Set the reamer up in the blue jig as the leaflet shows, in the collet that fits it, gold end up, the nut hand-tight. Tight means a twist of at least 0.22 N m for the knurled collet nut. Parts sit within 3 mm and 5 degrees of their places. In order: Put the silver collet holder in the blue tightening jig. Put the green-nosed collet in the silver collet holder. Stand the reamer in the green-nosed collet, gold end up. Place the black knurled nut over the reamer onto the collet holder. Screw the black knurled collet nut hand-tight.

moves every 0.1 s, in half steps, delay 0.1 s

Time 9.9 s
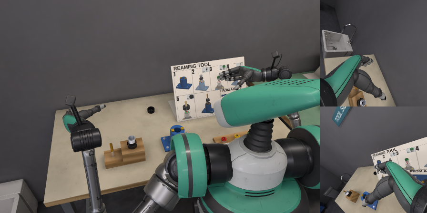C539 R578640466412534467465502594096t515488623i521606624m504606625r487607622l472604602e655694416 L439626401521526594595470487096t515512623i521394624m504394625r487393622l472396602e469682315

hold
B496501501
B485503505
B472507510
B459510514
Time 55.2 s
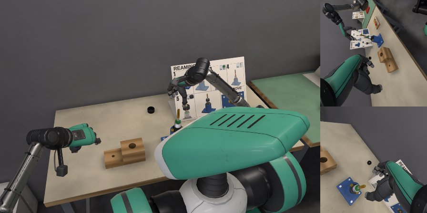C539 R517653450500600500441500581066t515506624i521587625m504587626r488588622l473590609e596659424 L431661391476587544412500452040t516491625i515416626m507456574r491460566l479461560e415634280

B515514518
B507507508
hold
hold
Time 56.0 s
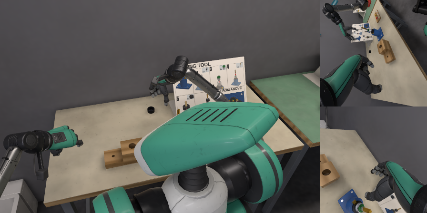C539 R501653452500600500437500578066t515506624i521587625m504587626r488588622l473590609e582659430 L418661389474587543415500447040t516491625i515416626m507456574r491460566l479461560e408634276

hold
R499516518e516492499
R493536541e523496497
R490550561e513510496
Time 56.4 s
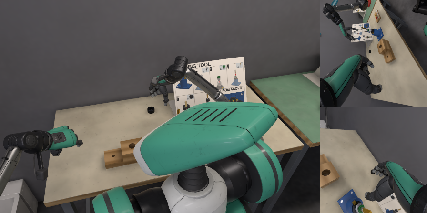C539 R501654453500600500437500578066t515506624i521587625m504587626r488588622l473590609e583659430 L418661389474587543415500447040t516491625i515416626m507456574r491460566l479461560e408634276

R488560572e501520496
R485566578e496522496
R483568579e489524497
R483568579e480528497
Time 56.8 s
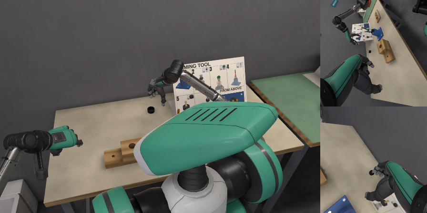C539 R498666468500600499437501578066t515506624i521587625m504587626r488588622l473590609e584662429 L418661389474587543415500447040t516491625i515416626m507456574r491460566l479461560e408634276

R485568581
R486568579
R485566578
R486562574
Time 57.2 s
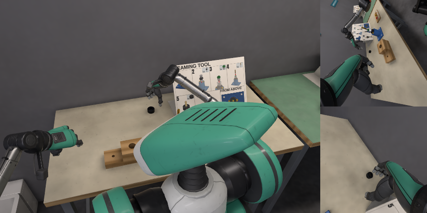C539 R495681485500600499437501578066t515506624i521587625m504587626r488588622l473590609e578666429 L418661389474587543415500447040t516491625i515416626m507456574r491460566l479461560e409634276

R488556567
R489548557
R490538547
R493530538
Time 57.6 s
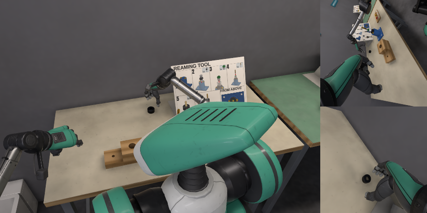C539 R492693499500600499437501578066t515506624i521587625m504587626r488588622l473590609e570667429 L418661389474587543415500447040t516491625i515416626m507456574r491460566l479461560e408634276

R494522528
R496510516
hold
hold
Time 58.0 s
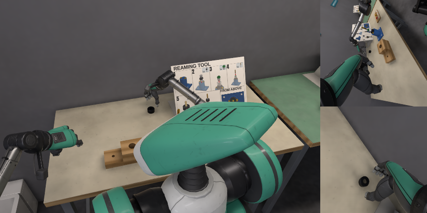C539 R491698506500600499437501578066t515506624i521587625m504587626r488588622l473590609e565666429 L418661389474587542415500447040t516491625i515416626m507456574r491460566l479461560e408634276

hold
hold
R500500500
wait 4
R499500501
